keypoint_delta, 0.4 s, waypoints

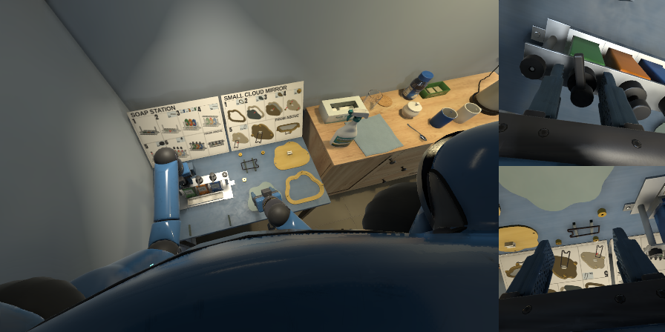R 54 815 281, -18 78 60, -96 0 -29, 70. L -285 825 334, 0 100 0, 93 0 37, 43. Base. Camera 951, 0 89 45, 100 0 0

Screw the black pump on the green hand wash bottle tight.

R500500500500501500499501500 L500464500489499519511499482 B500500500
